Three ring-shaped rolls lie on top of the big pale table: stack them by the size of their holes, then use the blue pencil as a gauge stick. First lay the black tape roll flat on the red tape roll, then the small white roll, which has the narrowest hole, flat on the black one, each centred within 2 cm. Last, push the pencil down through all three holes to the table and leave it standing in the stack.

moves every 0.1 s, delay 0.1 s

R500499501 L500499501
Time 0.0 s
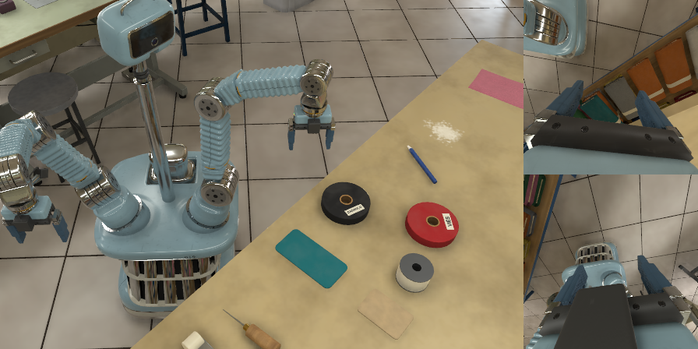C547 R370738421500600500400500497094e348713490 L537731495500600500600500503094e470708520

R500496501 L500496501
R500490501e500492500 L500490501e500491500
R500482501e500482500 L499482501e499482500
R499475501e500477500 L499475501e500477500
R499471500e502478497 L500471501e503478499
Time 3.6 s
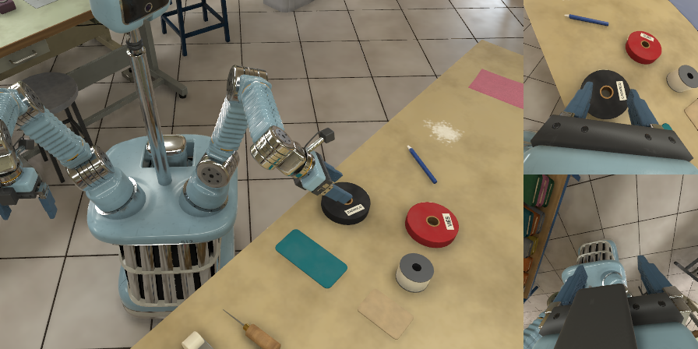C547 R370714421500600500400500497094e348690490 L552711436576565508513497401063e495689508

L502499492502506498500
L501498497501503498500
L500498499
hold
L500499501
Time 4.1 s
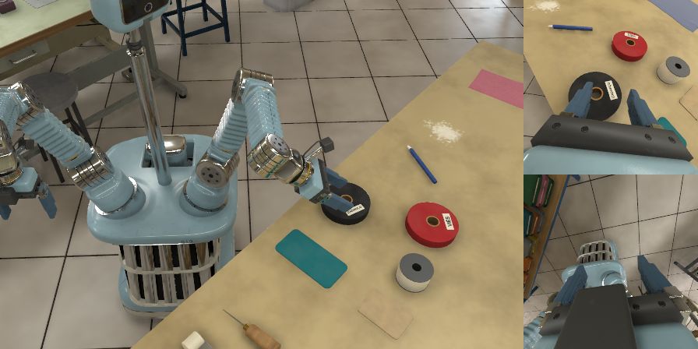C547 R370714421500600500400500497094e348690490 L553711432579562504505500400063e497690508

hold
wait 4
L499497502
hold
L500497502
L500498502
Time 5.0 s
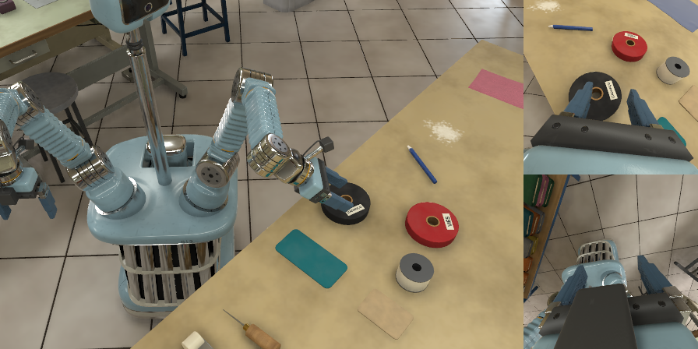C547 R370714421500600500400500497094e348690490 L553711432579562504506500400063e496689508

hold
hold
L505505499
L511512498
L514516497
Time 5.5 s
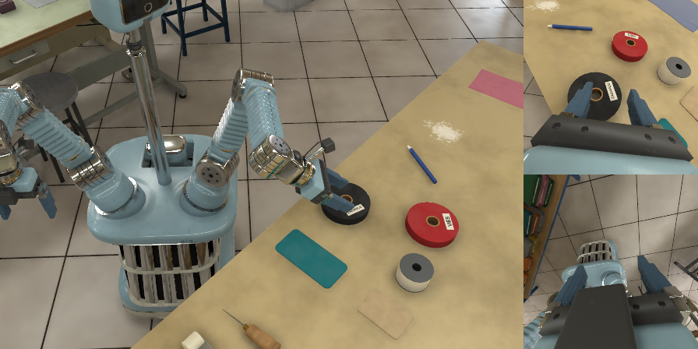C547 R370714421500600500400500497094e348690490 L555713432579562504506500400063e497690508

L513516498500499500500
L507515498
L503513500
L500509501
L499505501500500500460
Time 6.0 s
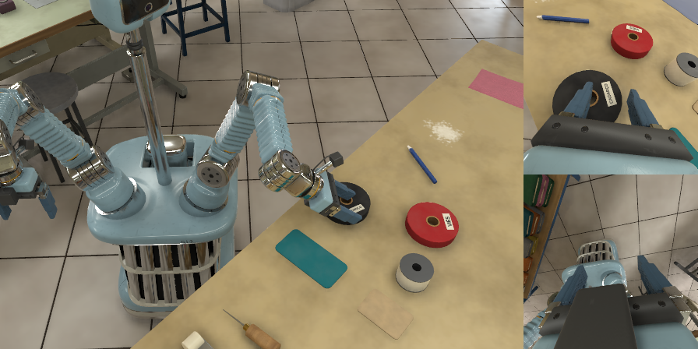C547 R370714421500600500400500497094e348690490 L559721431579562505507500400063e500691507

L499501501500500500460
L500499501500500500460
L500499502500500500490
L500499501499500500490
L500499501499500500490
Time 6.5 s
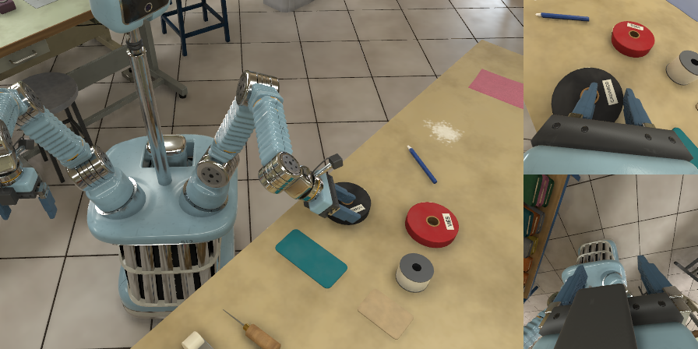C547 R370714421500600500400500497094e348690490 L559722431579562505507500400048e500691507

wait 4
L501488501
L502479500500501500500
L506476499500503500500
L509480497500505499500
L510486498500505499500
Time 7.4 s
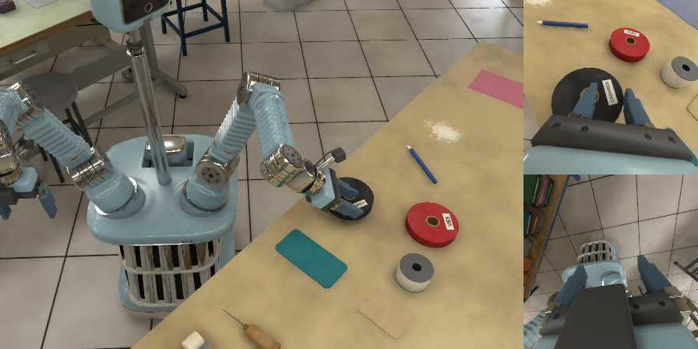C547 R370714421500600500400500497094e348690490 L561715430578562502503500400048e501691507

L507491498500504499500
L504495499
L502497500500501500500
hold
hold
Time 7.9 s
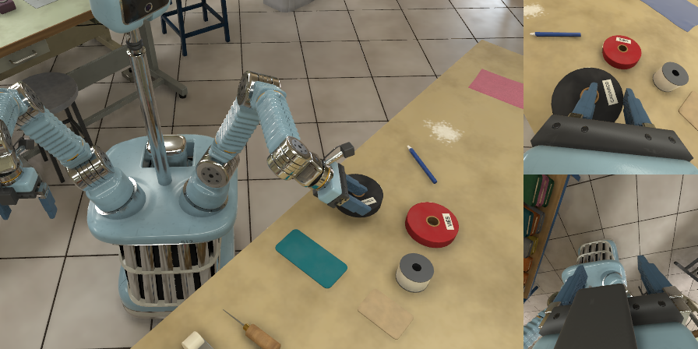C547 R370714421500600500400500497094e348690490 L564713429579562499499500400048e501691507

hold
L513497496500505499500
L528495490500510499500
L542495485500515500500e521510497
L550495482500518500500
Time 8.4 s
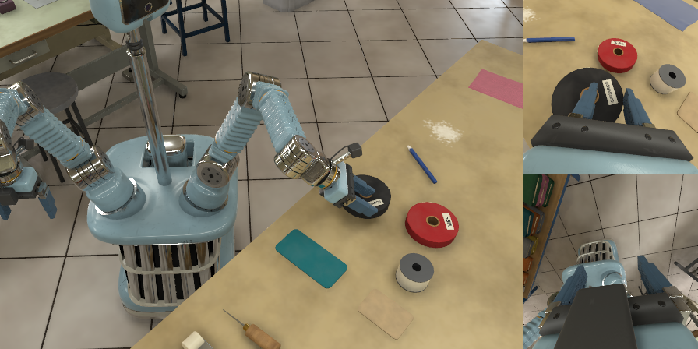C547 R370714421500600500400500497094e348690490 L571712426579561492490501401048e505693506

L555497481500520500500
L553497480500519499500
L546498483499514499500
L537501487499509499500
L527504491
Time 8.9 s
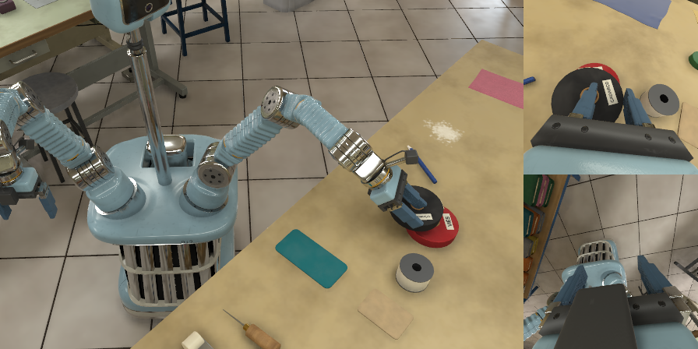C547 R370714421500600500400500497094e348690490 L597712416572562470461501408048e521705500

L518507495
L508506498
L502505500
L499502501
hold
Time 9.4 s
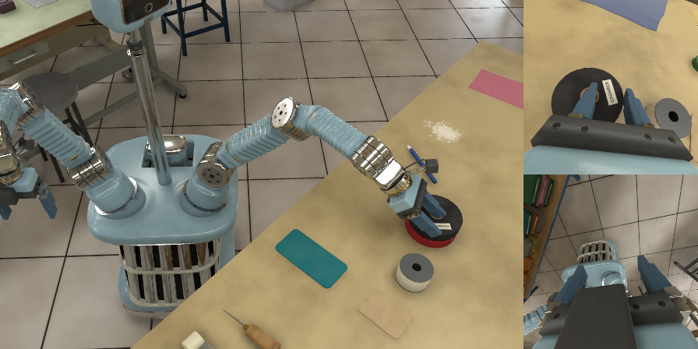C547 R370714421500600500400500497094e348690490 L604716414572561468459501409048e524707498

hold
L499499501500500500515
hold
hold
hold
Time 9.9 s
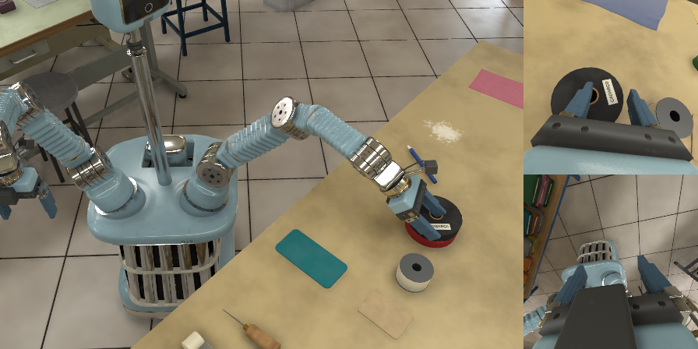C547 R370714421500600500400500497094e348690490 L604716414572561468459501409063e524707498

L499496502
L496486503
L491477502500501500531
L482477492499502497500
L474484481499504495500e494496497
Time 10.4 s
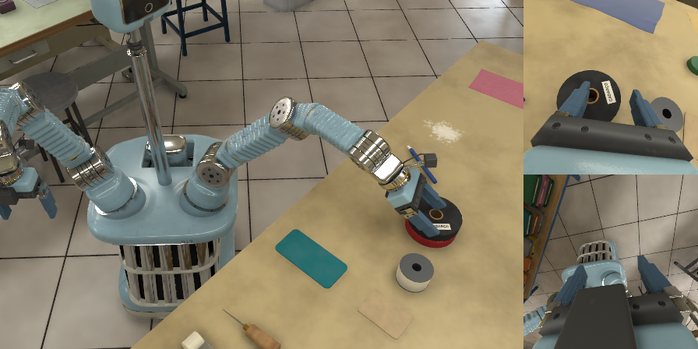C547 R370714421500600500400500497094e348690490 L600710413573560467458501409087e522706497

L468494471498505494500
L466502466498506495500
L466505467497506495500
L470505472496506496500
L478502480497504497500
